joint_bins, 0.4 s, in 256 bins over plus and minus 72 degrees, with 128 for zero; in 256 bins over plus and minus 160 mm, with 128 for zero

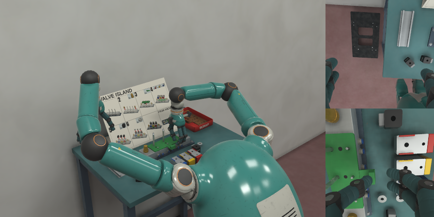R joints 132 54 -70 108 110 -98 -94, 438 -50 93, 1 0 -100, -100 0 -1, 22, tips 0 -20 146, 12 19 146, -12 19 147. L joints 169 86 -104 84 -61 115 -57, 470 346 261, 0 0 -100, 0 -100 0, 126, tips 0 75 145, 12 -74 147, -12 -74 147. Torso joints 323. Base. Camera -750 920 1007, 72 -54 -44, -61 -79 -3

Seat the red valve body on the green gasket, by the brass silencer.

130 129 128 128 130 128 128 56 128 125 128 128 132 128 128 131 128 128 128 128 128 128 128 128 255 128 128 128 128 128 128 128 128 128 127 128 128 128
